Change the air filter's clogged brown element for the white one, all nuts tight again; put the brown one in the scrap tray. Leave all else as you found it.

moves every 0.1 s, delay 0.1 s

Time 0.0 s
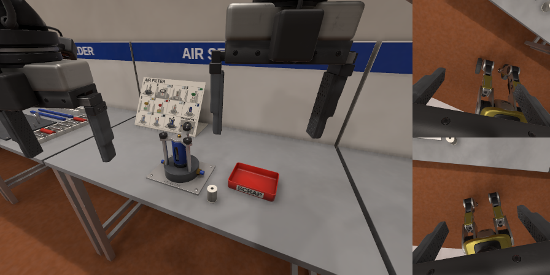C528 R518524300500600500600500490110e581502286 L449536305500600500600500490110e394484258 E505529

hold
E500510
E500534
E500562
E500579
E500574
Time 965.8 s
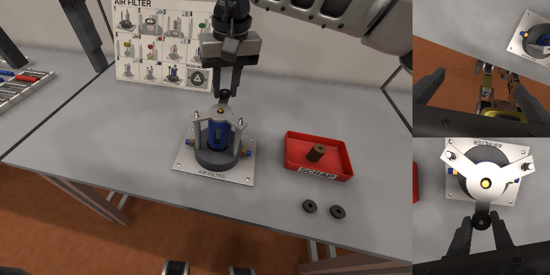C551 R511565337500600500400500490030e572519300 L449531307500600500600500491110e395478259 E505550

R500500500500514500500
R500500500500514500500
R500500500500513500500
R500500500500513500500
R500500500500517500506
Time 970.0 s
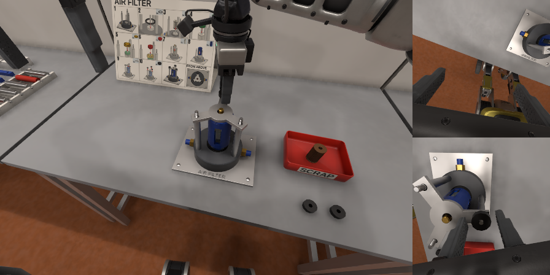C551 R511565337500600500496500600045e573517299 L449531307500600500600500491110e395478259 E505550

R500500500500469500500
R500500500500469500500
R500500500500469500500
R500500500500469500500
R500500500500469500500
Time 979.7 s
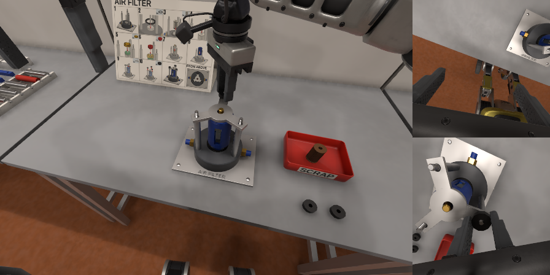C551 R511565337500600500465500594029e572519299 L449531307500600500600500491110e395478259 E505550

R500500500500514500500
R500500500500514500506
R500500500500515500500
R500500500500514500500
R500500500500512500500
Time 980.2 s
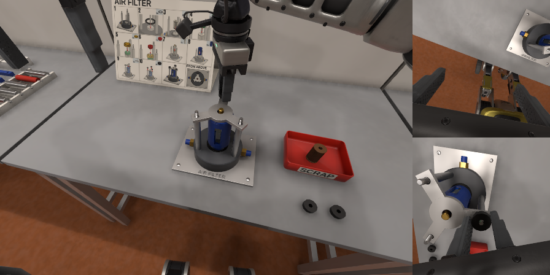C551 R511565337500600500490500599030e572518299 L449531307500600500600500491110e395478259 E505550

R500500500500507500500
hold
hold
R500500500500500500516
hold
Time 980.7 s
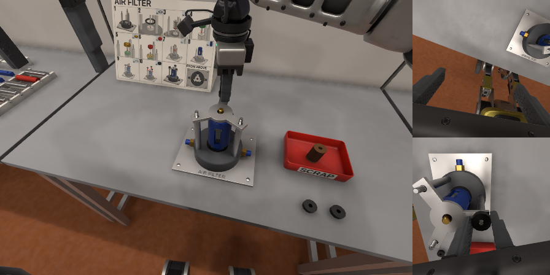C551 R511565337500600500501500600029e572518299 L449531307500600500600500491110e395478259 E505550

hold
hold
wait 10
R500500500500485500491
R501500500500469500500
R501500500500462500500
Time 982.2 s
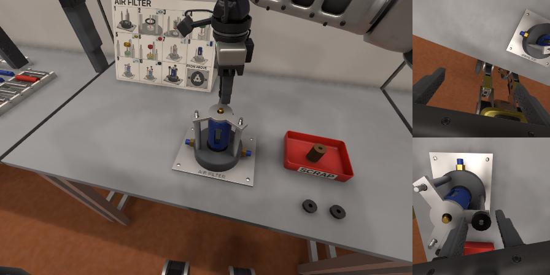C551 R511565337500600500492500600039e572518299 L449531307500600500600500491110e395478259 E505550

R500501500500461500500
R500501500500461500500
R500501500500461500500
R500501500500462500500
R500501500500464500500
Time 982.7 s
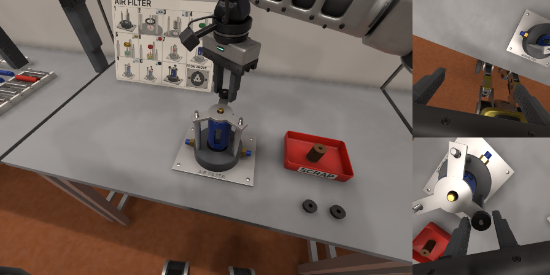C551 R512565337500600500429500570036e573519299 L449531307500600500600500491110e395478259 E505550

R500500500500477500500
hold
hold
hold
R500500500500500500464
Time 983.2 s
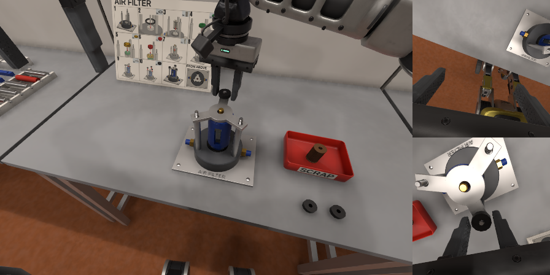C551 R511565337500600500409500542036e573520300 L449531307500600500600500491110e395478259 E505550

hold
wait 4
R500500500500503500500
R500500500500505500500
R500500500500507500500
R500500500500507500500
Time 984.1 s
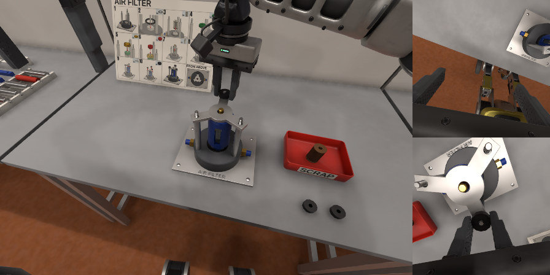C551 R511565337500600500410500544028e573520299 L449531307500600500600500491110e395478259 E505550

R501500500500506500500
R501500500500505500500
R501500500500504500500
R501500500500504500500
R501500500500504500500
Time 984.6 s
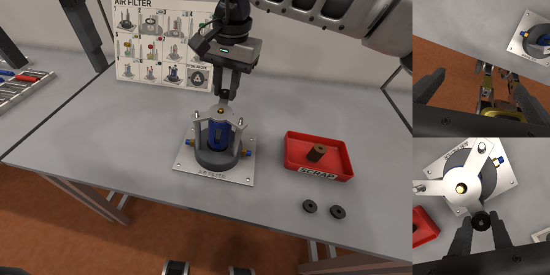C551 R512565337500600500413500550028e573520299 L449531307500600500600500491110e395478259 E505550

R501500499500504500500
R501500499500504500500
R501500499500504500500
R501500499500504500500
R501500499500504500500
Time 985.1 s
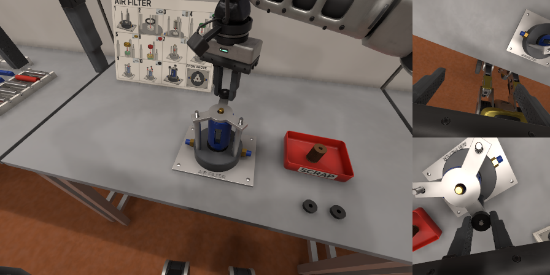C551 R512565337500600500415500553028e573520299 L449531307500600500600500491110e395478259 E505550

R501500499500504500500
R501499499500504500500
R501499499500504500500
R501500499500504500500
R501500499500504500500
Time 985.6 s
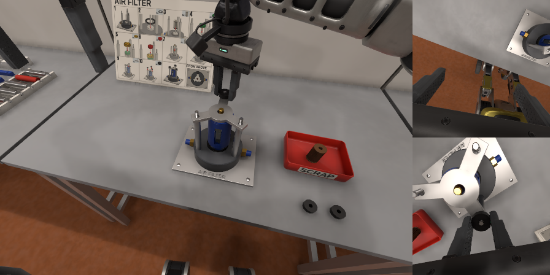C551 R512565337500600500417500555028e573520299 L449531307500600500600500491110e395478259 E505550

R500500500500500500500
hold
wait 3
R500500500500500500514
hold
hold
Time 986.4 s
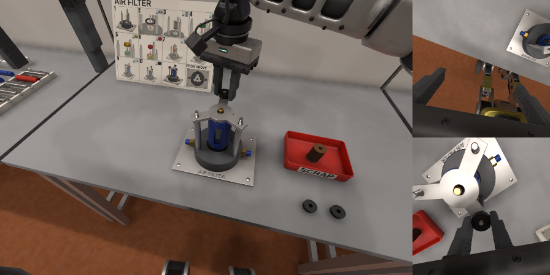C551 R511565337500600501417500556034e573520299 L449531307500600500600500491110e395478259 E505550

hold
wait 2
R500496499
R500491499500499500500
R500486500500493500500
R501484500500487500500
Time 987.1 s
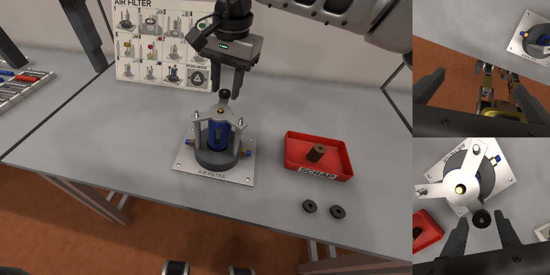C551 R512563337500600501416500555042e573519299 L449531307500600500600500491110e395478259 E505550

R502483498500484500500
R503484495500484500500
R506489490500483500500
R509494487500483500500
R510497486500483500500
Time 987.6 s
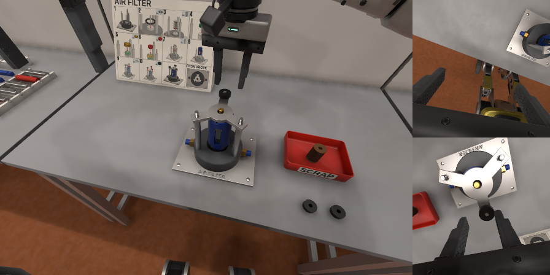C551 R514555333500600501404500528042e574515298 L449531307500600500600500491110e395478259 E505550

R510500485500483500500
R510501485500483500500
R511501486500483500500e515497494
R511501486499483500500e516492492
R511501486499483500500
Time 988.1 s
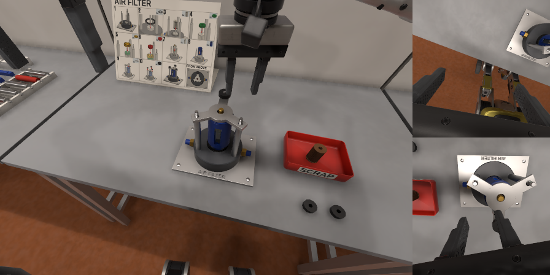C551 R519555326499600501400499499042e583515296 L449531307500600500600500491110e395478259 E505550

R511501486500483500500
R511501486500483500500
R511501486500483500500
R511501485500483500500
R511502485500483500500
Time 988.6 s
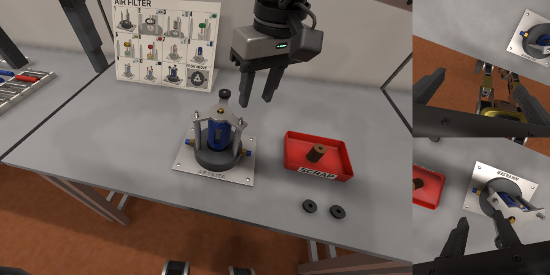C551 R525556318499600501407499464042e591515292 L449531307500600500600500491110e395478259 E505550

R512502485500483499500
R512502486499483499500
R512502487499483500500
R512502487500483500500
R512502487500483500500
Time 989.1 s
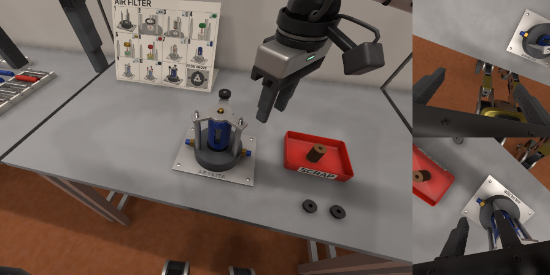C551 R532557310499600500423500437042e598517288 L449531307500600500600500491110e395478259 E505550

R512503488500483500500
R512504488500483500500
R513504487500483500500
R513504486499483500500
R513505487499483500500
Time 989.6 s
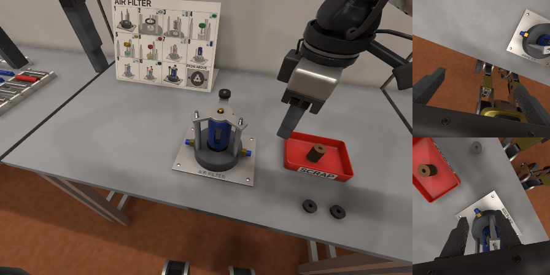C551 R538559303499600501447500415042e605520283 L449531307500600500600500491110e395478259 E505550

R513505489500483500500
R513505490500483499500
R513505490500483499500
R513506490500483500500e513504486
R514508490500483500500
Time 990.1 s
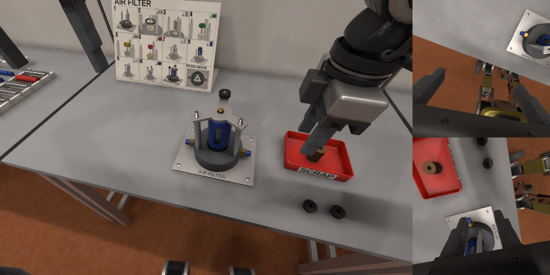C551 R545561297500600500477500403042e612523277 L449531307500600500600500491110e395478259 E505550

R514508491500483500500
R513508492500483500500
R513507492500483500500
R513507493500483500500
R514508493500483500500
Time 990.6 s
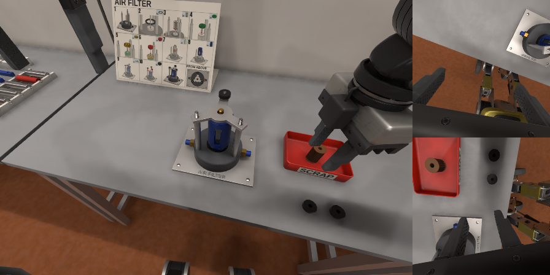C551 R552565293499600500506500400042e618527268 L449531307500600500600500491110e395478259 E505550

R514510492500483500500
R514510492500483499500
R513509492500483499500
R513509493500483500500
R513509493499483500500
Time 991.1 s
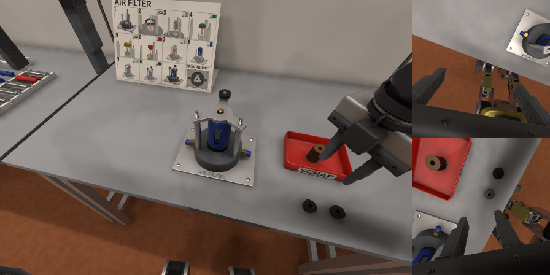C551 R559570289500600500537501407042e623529259 L449531307500600500600500491110e395478259 E505550

R514509493500483500500
R515509494500482500500
R514510493500482500500
R512512493500483500500
R512514495500483499500
